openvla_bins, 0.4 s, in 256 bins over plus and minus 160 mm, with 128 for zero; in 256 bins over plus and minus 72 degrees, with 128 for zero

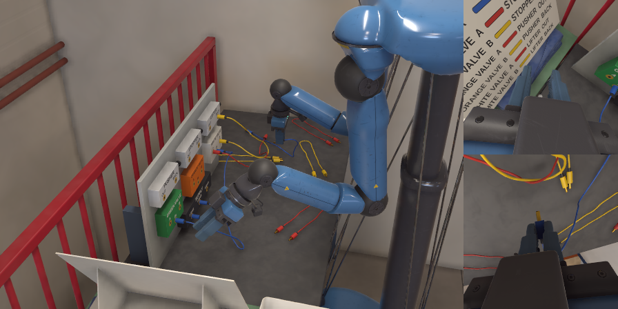R 180 -57 1960, 6 74 67, 27 -66 70, 12. L -80 197 1364, -70 67 23, -21 -51 84, 28. Base. Camera 1157, -3 -85 -53

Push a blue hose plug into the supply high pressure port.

107 159 61 149 118 140 0 128 128 128 128 128 128 76 128 128 128
